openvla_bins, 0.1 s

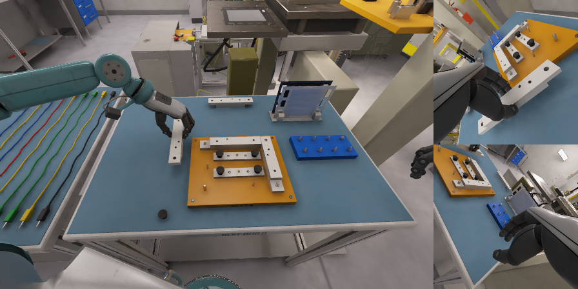R 417 70 344, -2 62 79, -46 -70 55, 29, tips 15 25 124, 23 68 125, 6 69 125. L -117 -33 533, 2 64 76, -100 8 -5, 25, tips 15 -26 124, 24 -65 125, 7 -66 125. Base. Head 18 50. Camera 446, 0 -64 -77

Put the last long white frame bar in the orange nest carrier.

128 128 128 128 128 128 78 128 128 128 128 128 128 128 128 128 137 131 119 128 114 111 26 128 128 128 128 128 128 128 128 128 128 128 128 128 128
